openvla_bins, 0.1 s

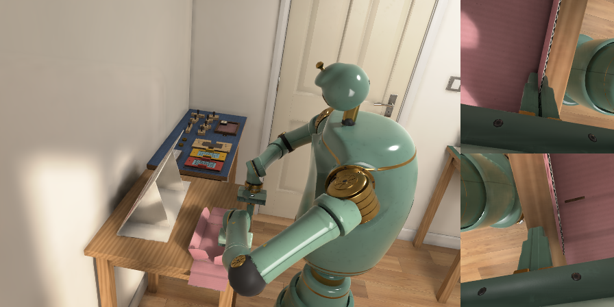R 74 255 1410, -12 95 29, -98 -15 10, 0. L 15 350 1258, -2 65 76, 98 15 -10, 1. Base. Camera 910, 9 -88 -46

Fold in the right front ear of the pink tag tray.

119 128 132 128 128 128 0 128 128 128 128 128 128 1 128 128 128
